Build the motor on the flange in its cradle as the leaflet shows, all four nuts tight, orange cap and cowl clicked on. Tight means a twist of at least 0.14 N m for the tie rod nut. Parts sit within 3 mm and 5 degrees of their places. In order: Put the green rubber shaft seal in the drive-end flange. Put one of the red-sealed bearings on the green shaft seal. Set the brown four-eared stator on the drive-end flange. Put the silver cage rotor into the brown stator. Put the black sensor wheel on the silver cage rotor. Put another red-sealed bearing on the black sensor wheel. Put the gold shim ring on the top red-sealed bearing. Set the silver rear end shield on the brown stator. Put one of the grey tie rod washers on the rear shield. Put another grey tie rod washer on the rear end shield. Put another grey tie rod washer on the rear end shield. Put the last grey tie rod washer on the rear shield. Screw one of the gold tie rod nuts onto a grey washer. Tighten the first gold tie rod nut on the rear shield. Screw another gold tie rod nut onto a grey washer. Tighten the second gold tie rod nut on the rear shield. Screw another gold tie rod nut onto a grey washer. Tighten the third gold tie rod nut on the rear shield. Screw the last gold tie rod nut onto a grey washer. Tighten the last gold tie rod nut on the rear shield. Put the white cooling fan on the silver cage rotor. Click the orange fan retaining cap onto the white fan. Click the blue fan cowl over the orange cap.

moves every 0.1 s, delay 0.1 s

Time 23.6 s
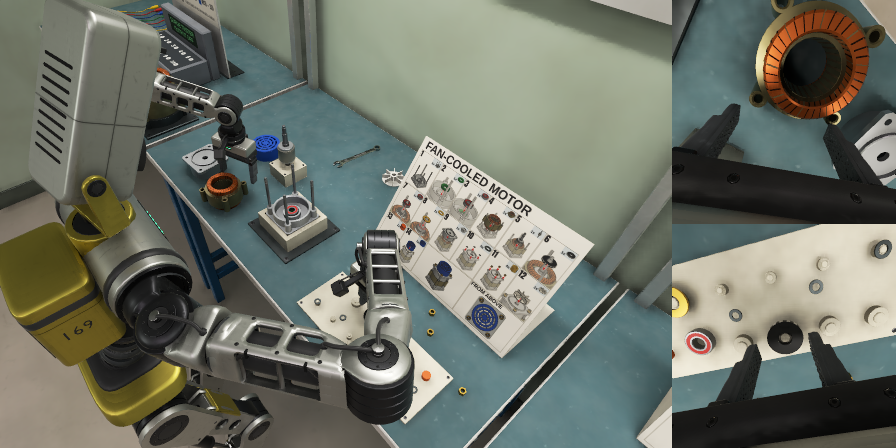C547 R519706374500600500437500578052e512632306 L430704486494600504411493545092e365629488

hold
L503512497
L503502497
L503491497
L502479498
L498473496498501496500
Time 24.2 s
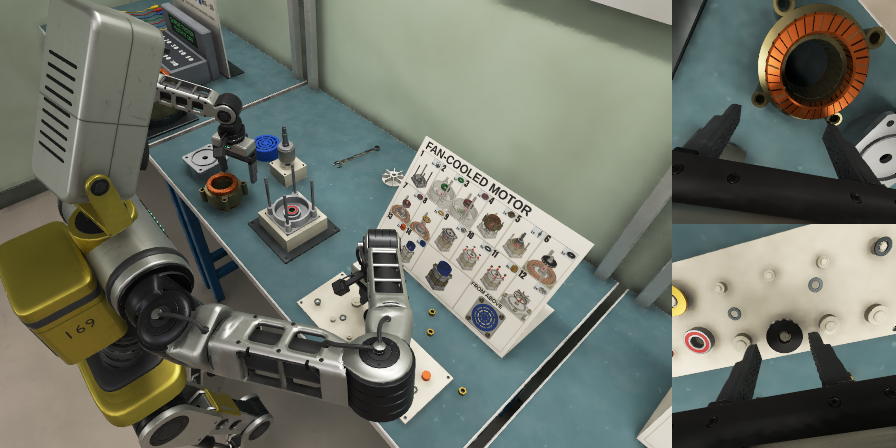C547 R520706374500600500437500578052e512632305 L431702485498600501411498546090e361629488

L493478491499502498520
L485488483500503499500
L479496476500504500500e479502496
L480500478e482501496
L485502484500502500500
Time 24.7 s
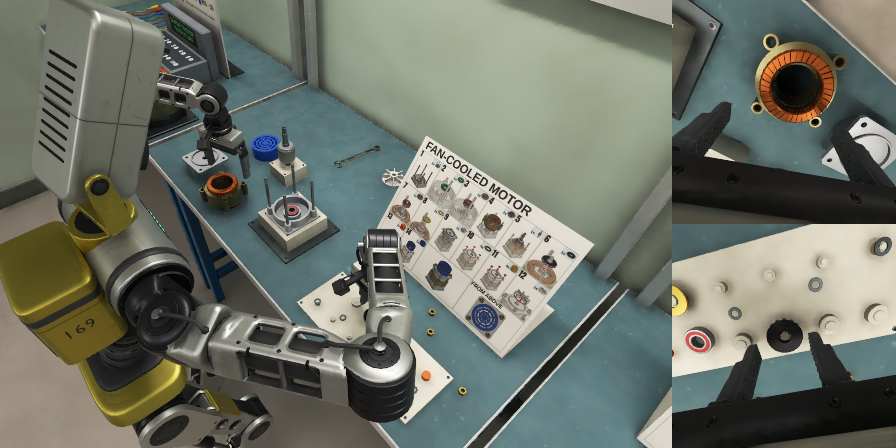C547 R520706374500600500437500578052e512631305 L424694477500600500413500550110e352629486

L493502492
L498501497
hold
L500500500
L500501500
L500507500500501500500
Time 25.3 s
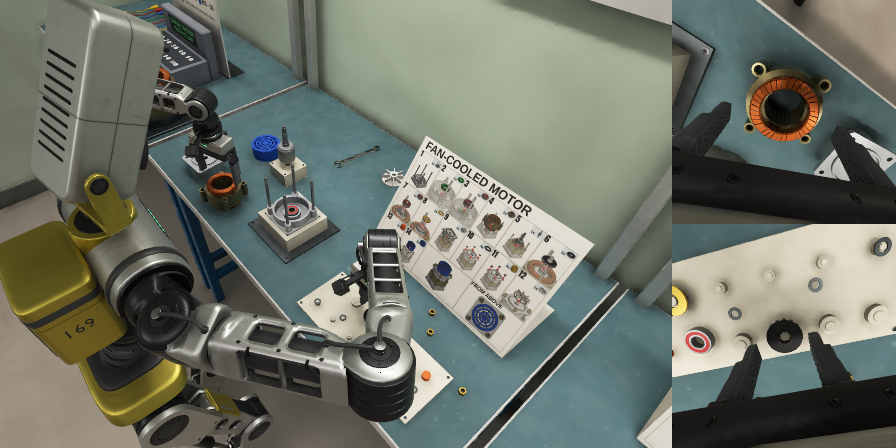C547 R520706374500600500437500578052e512631305 L421694474501600500414500551110e350629485

L499515500
L499520500
L500523500
L500523500
L500521500
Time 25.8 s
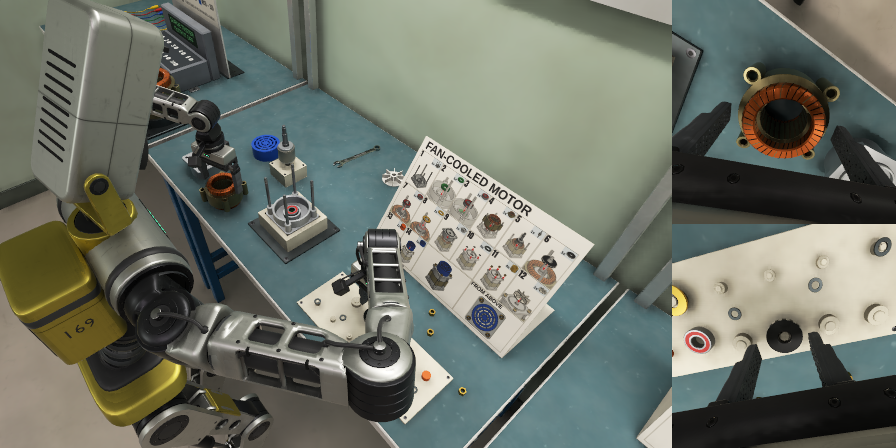C547 R520706374500600500437500578052e512631305 L421705474500600500414500552110e352632486

L500515500
L500509500
L500504500
hold
hold
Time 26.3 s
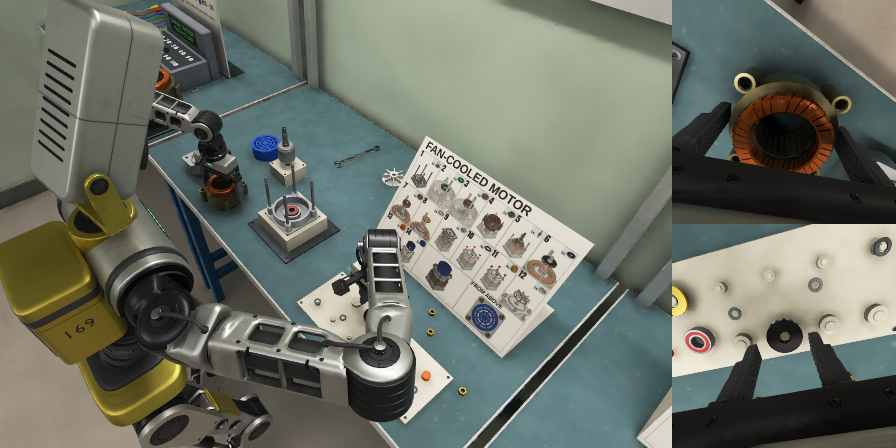C547 R520706374500600500437500578052e512631305 L421709474500600500414500552110e353633486

L500500500500500500480
hold
hold
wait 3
L501489500
L503477499500501500500
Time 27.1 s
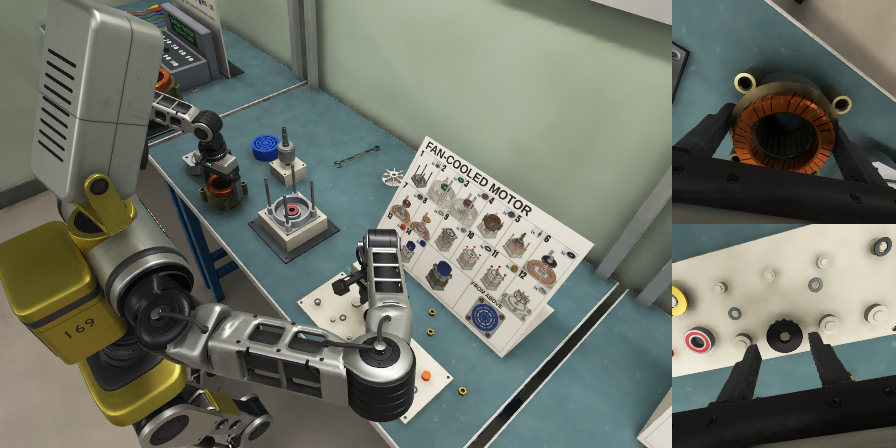C547 R520706375500600500437500578052e512631305 L420709474499600500414500551100e352633486

L511460496500502499500
L518449491501503499500
L522440489501504499500
L524441488501505499500
L524445487501505499500e523475498
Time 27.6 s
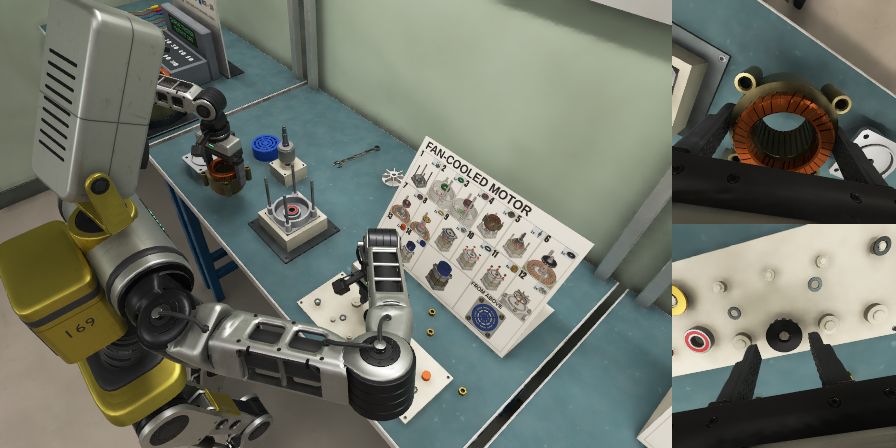C547 R520706375500600500437500578052e512631305 L429687470499600499417500557100e359625487

L524449487500505499500e524474496
L524449487500505499500e524474494
L525450486501505499500e525475493
L530457483501505499500e531477492
L536466480500507499500e537479490
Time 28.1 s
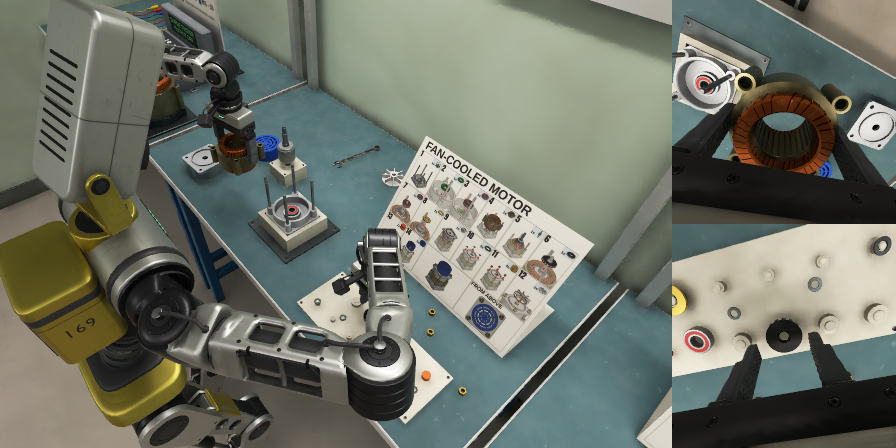C547 R520706375500600500437500578052e512632305 L442664463499600500423500564100e374613484

L541478477500508499500e542483488
L543487476500509499500e545488486
L543493475500509499500e545492485
L541494476500508499500e542495483
L532493481501507499500e533497485
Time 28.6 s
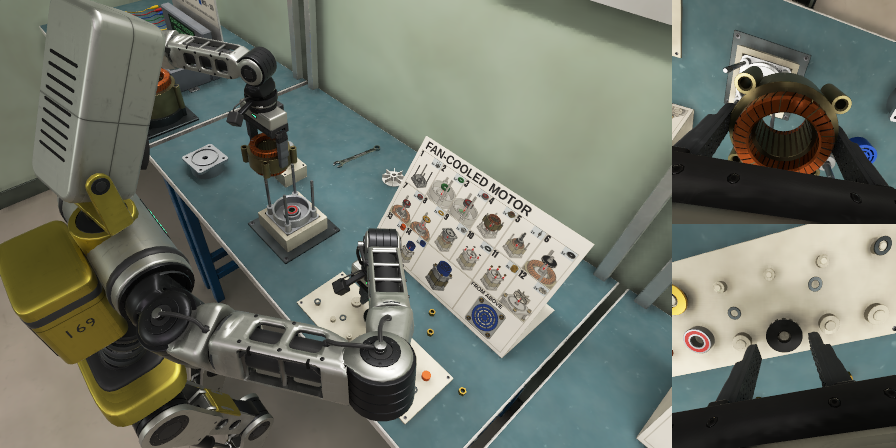C547 R520706375500600500437500578052e512631305 L465660450499600499434500575100e397608476

L522493488501505499500e522498489
L510492495e510497494
L502493499e502497497
L499493500e499498499
Le499498499
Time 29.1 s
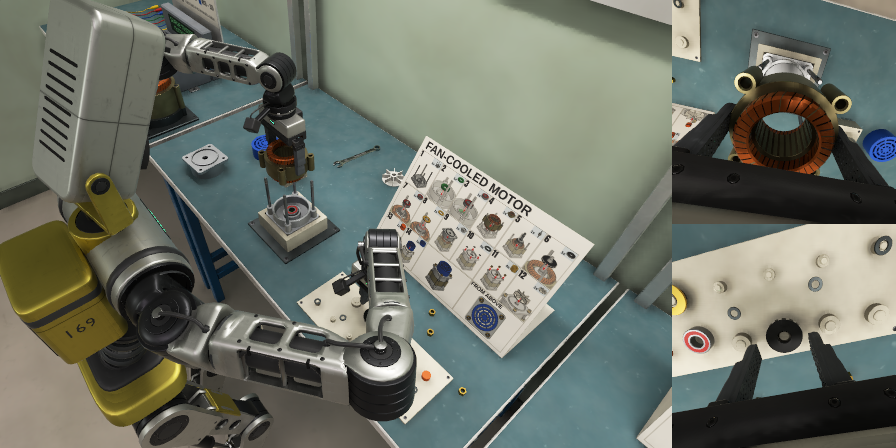C547 R520706375500600500437500578052e512632305 L471661447500600500438500578100e403608473

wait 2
L499492499
hold
L498492499
hold
L499492499
hold
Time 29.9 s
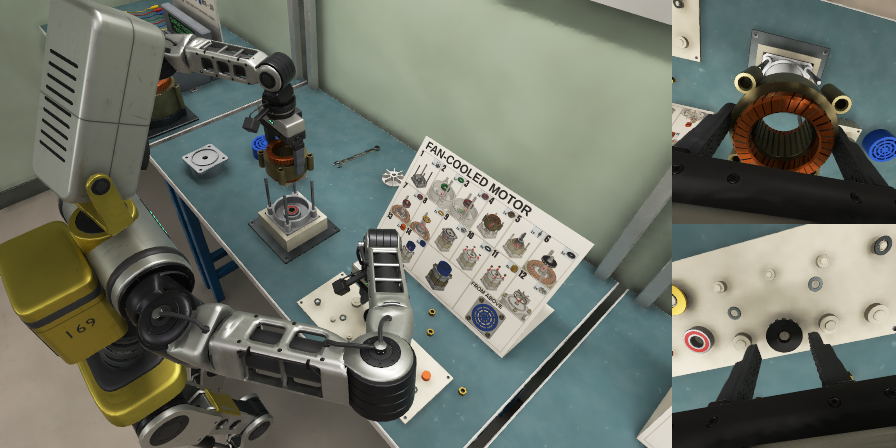C547 R520706375500600500437500578052e512632305 L470660447500600500438500578100e403608473

L500497498
L500506498e501502501
L500513499e502505502
L500514499e502506502
L499510499e501505502
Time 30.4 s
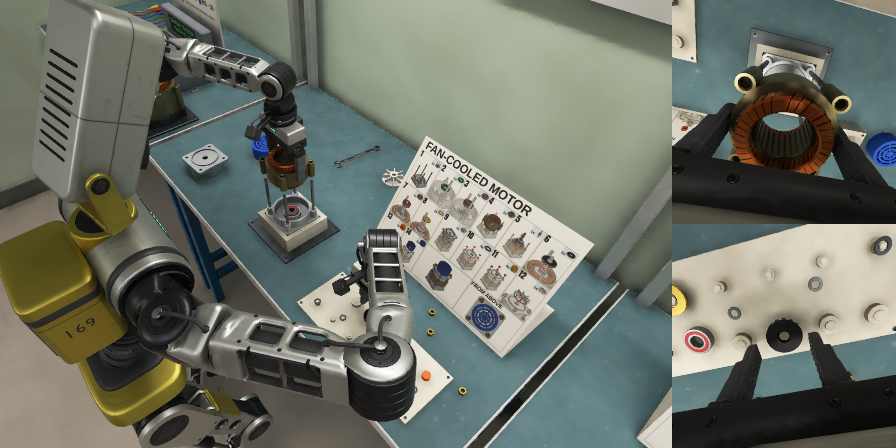C547 R520706375500600500437500578052e512632305 L471667447500600500438500578100e404611474

L499507499e501503501
L499506499e501502501
L499509499e501504501
L499511499e502505501
L499512499e502505501
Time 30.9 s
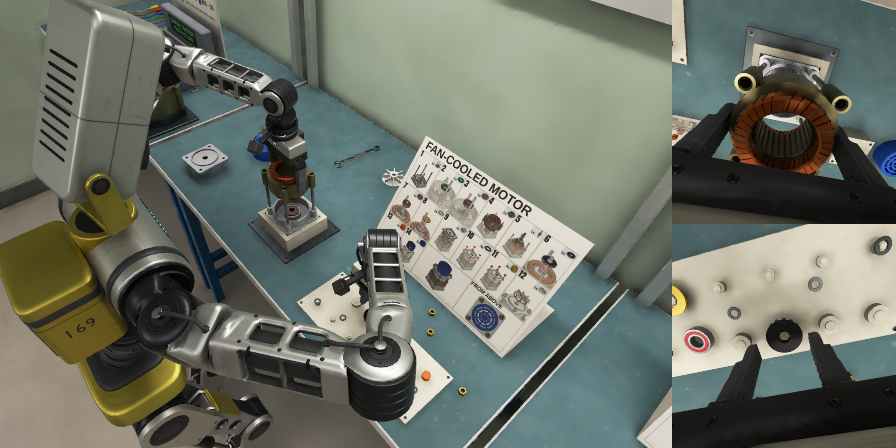C547 R520706375500600500437500578052e512632305 L471676447500600500438500578100e405614476

L500511499e502504501
L499511499e502505501
L499511499e502505501
L499511499e503506501
L500511499e503506501
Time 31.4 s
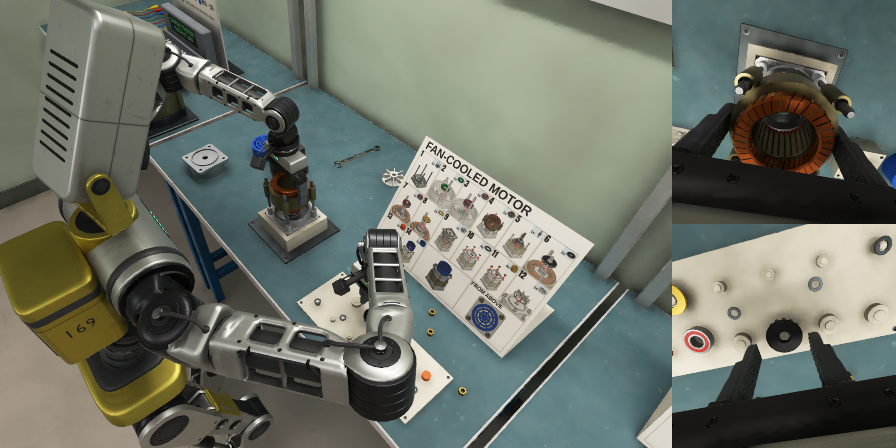C547 R520706375500600500437500578052e512632305 L471686446500600500438500578100e406619477

L500511499e503505500
L499510499e504504499
L499506499e502503500
L499501499e501501500
Le500500500
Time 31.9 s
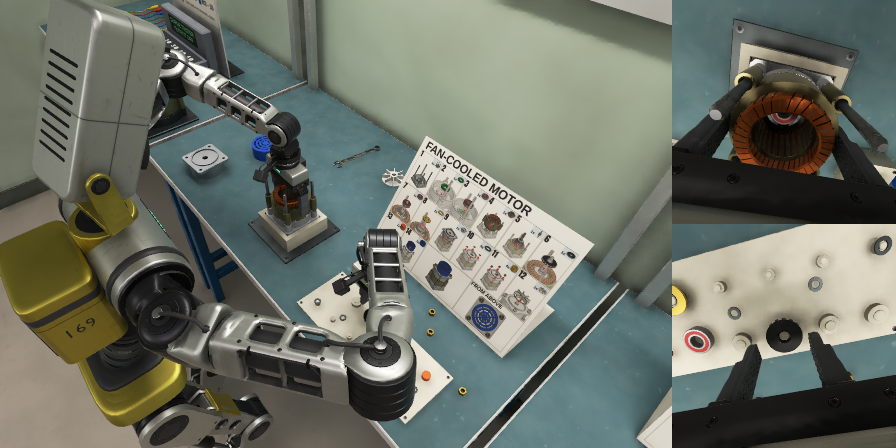C547 R520706375500600500437500578052e512631305 L471694446500600500438500578100e408622477

Le500498499
hold
hold
L499500499500500500514
hold
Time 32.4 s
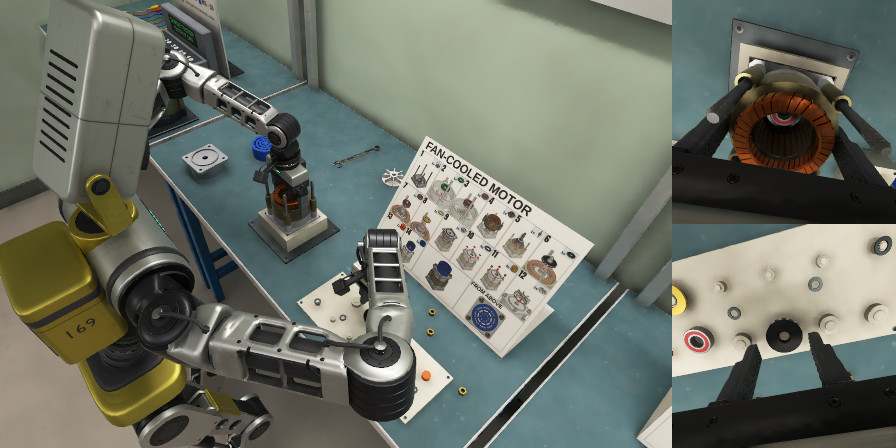C547 R520706375500600500437500578052e512632305 L471694446501600500438500578110e407622477

hold
hold
hold
L499501500
hold
hold
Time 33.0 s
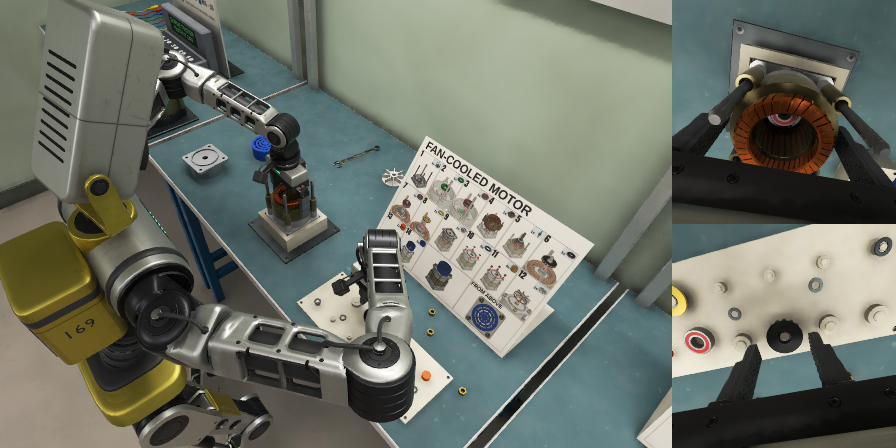C547 R520706374500600500437500578052e512632305 L471694446500600500438500578110e407622477

L500500500
hold
L501500500
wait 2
L500500500
hold
L500499500
L500491500e498492499
L500481500
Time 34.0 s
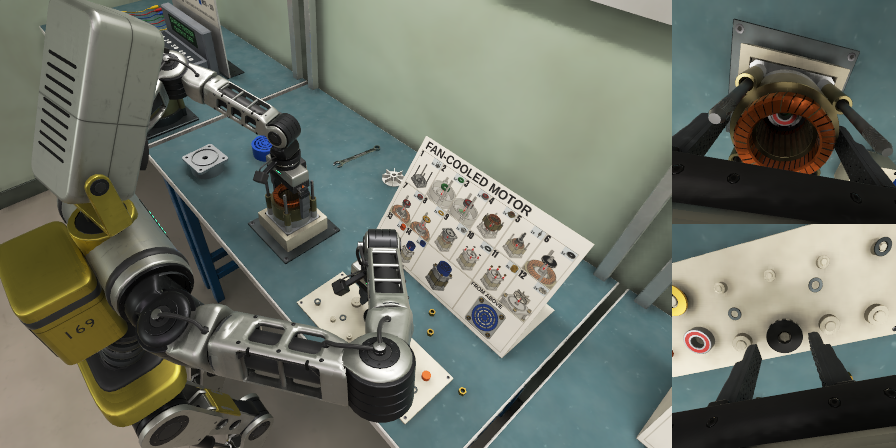C547 R520706374500600500437500578052e512632305 L471693446500600500438500578110e407621477

L500470501
L499462505
L498457513
L497459523e485485501
L496469534e484490503
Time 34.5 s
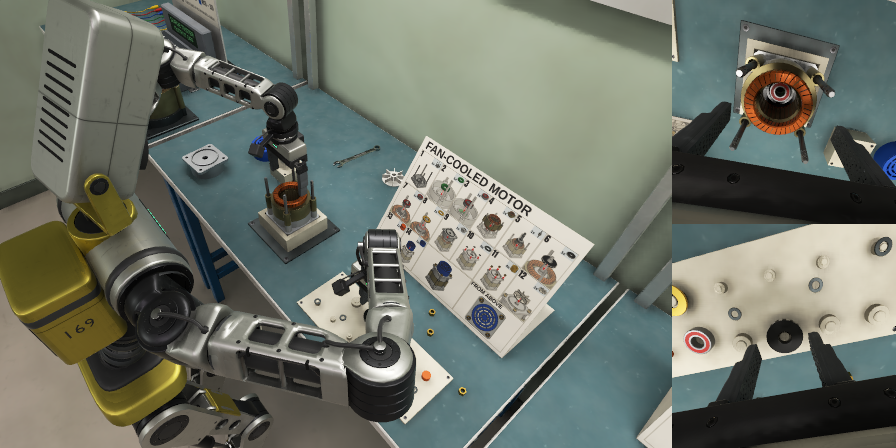C547 R520706374500600500437500578052e512631305 L470673452500600500438500578110e402613477

L494481543500499500460e483499507
L493491551500499500460e484505509
L493496554500500500460e486506508
L493498555500500500460e490505506
L493499554
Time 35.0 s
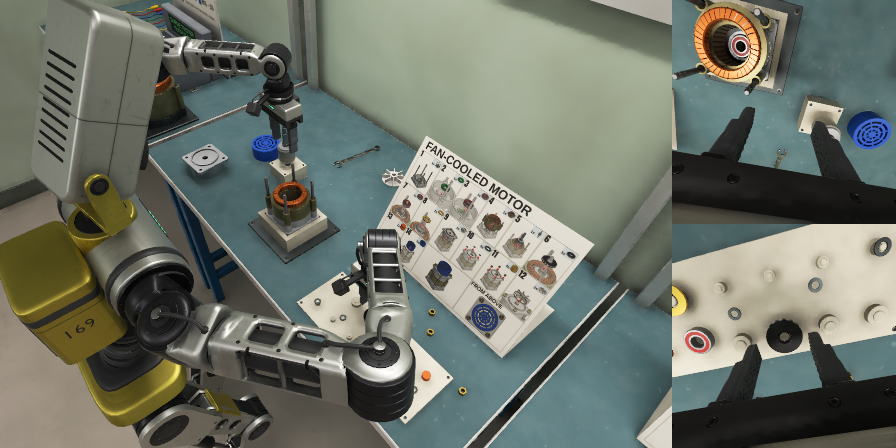C547 R520706374500600500437500578052e512632305 L467667478501600499437501578033e394615481

L493499551
L494499545
L496499534
L498500521
L499500510
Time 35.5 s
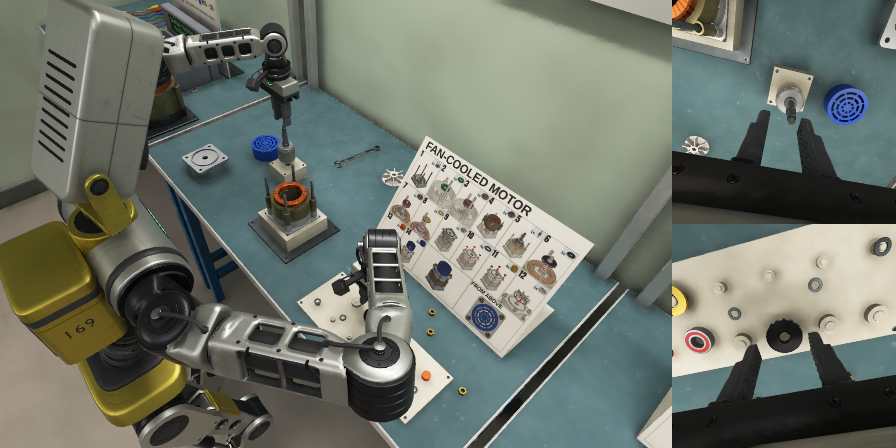C547 R520706374500600500437500578052e512632305 L464667499501600499437501578032e394618482

L500500503
hold
hold
L500509501
L500518503500499500500
L500525503
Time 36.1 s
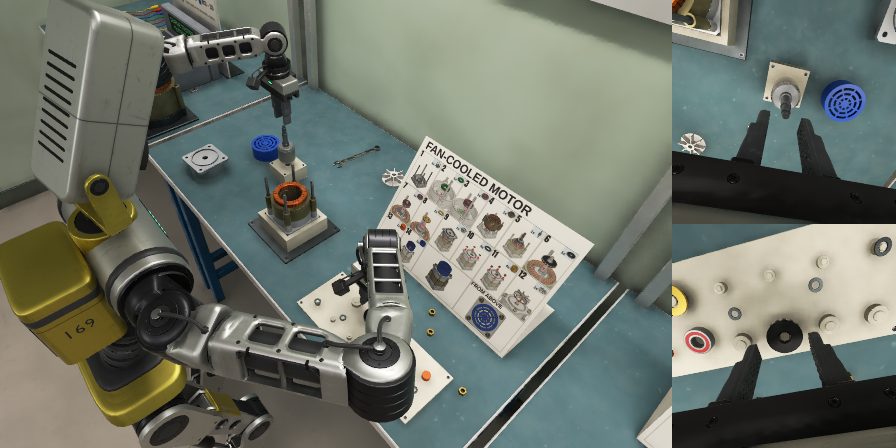C547 R520706374500600500437500578052e512632305 L464669500501600500437501578032e394620483

L500526501e500508503
L500527499e499506502
L500525500e500510503
L500520500e499508502
L500513500e501506502
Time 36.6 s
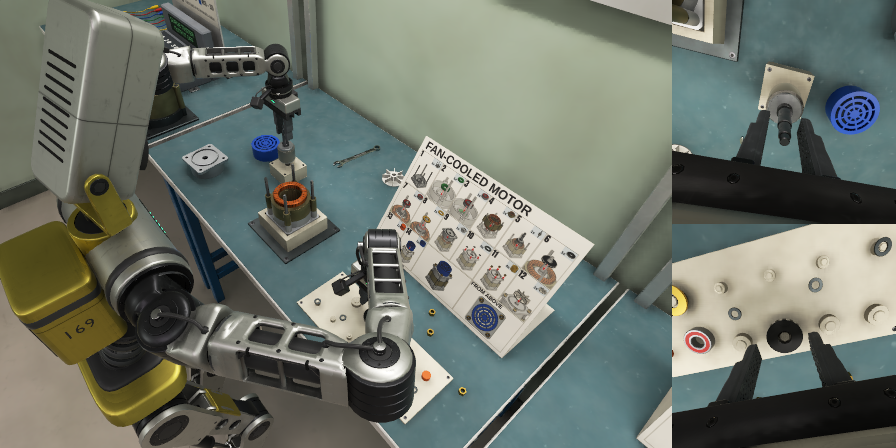C547 R520706374500600500437500578052e512632305 L464683501500600499436501577032e394625484

L500506500e501503501
hold
hold
L500499500500500500468
hold
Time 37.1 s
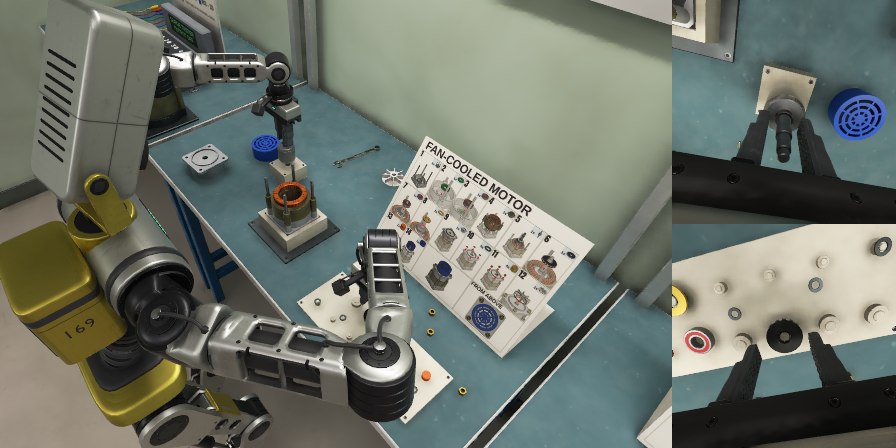C547 R520706374500600500437500578052e512631305 L464686501500600499436501577032e394626484

hold
hold
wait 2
L500490499
L500479499
L501464500
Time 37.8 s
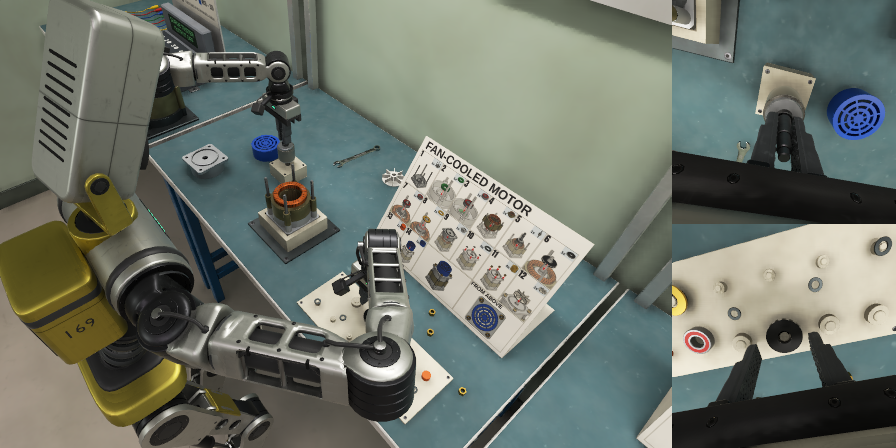C547 R520706375500600500437500578052e512632305 L464683501500600499436501577015e394624484

L501454499
L501451497
L501454493e502479492
L502461481e502480492
L503466470e501483493
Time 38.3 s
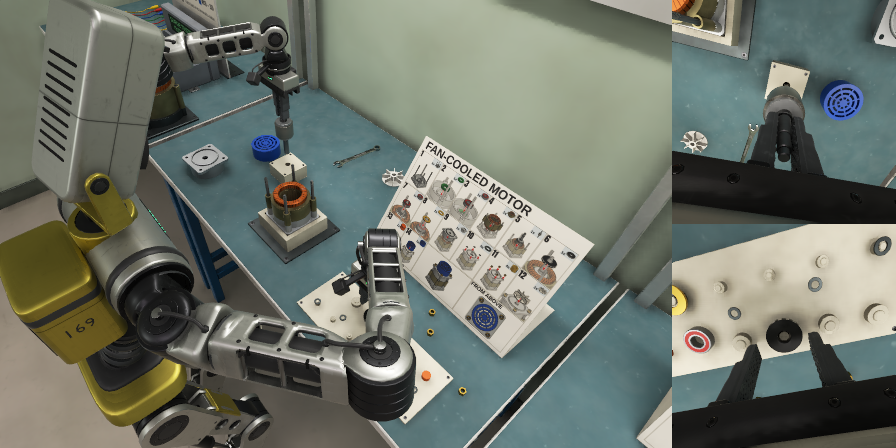C547 R520706375500600500437500578052e512631305 L465660497500600499436501577015e395615481

L505470463e501483492
L505471461e503483491
L505473460e504484490
L505473460500501500500e506484489
L505472460e507484488
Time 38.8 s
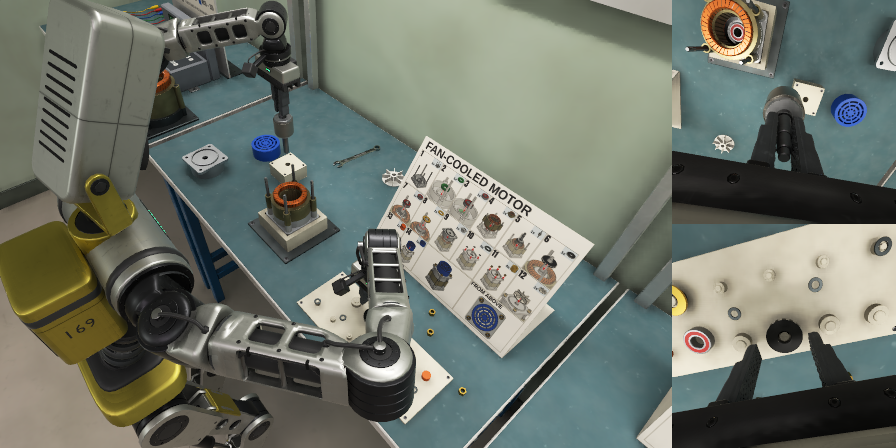C547 R520706375500600500437500578052e512632305 L467646477500600500437500577015e397607476

L505473460e508485487
L505479461e508486487
L504488462e507489489
L504503464e506495494
L504517468e506501498
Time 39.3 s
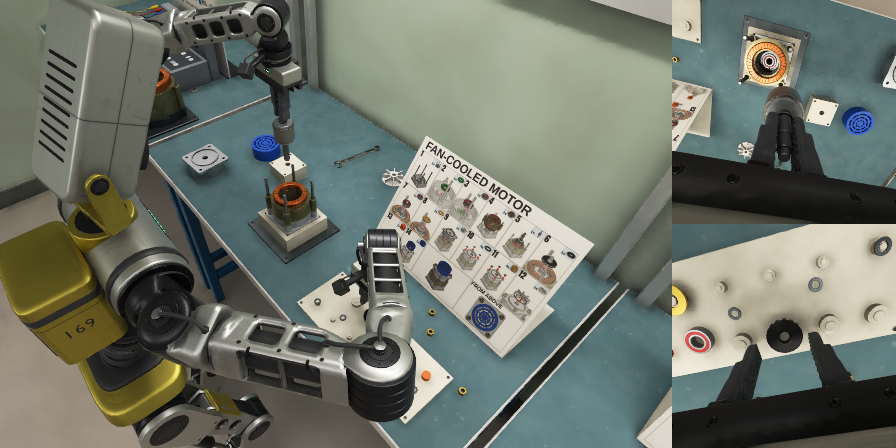C547 R520706374500600500437500578052e512631305 L470640456500600500437500578015e401601470

L504529473e506506501
L503534479e506509502
L501537487e505512505
L500536495e503513507
L499529499e502511506
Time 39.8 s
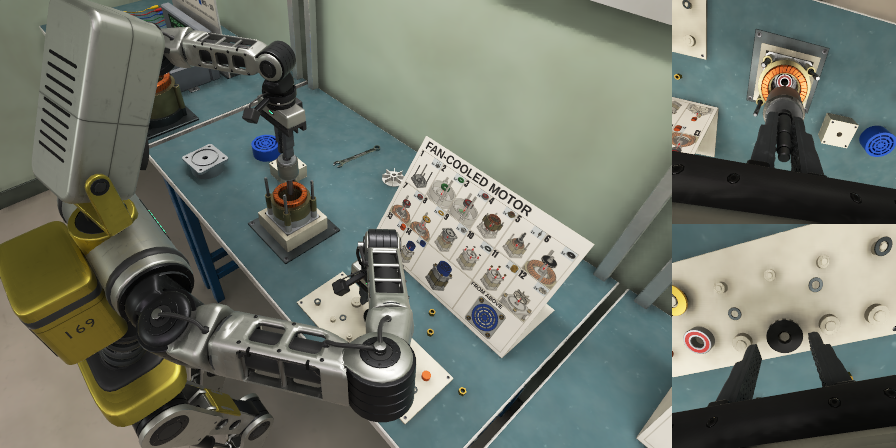C547 R520706374500600500437500578052e512631305 L471659447500600500437500578015e403606472

L499519500e501507503
L500508499e501503501
Le500500500
hold
hold
hold
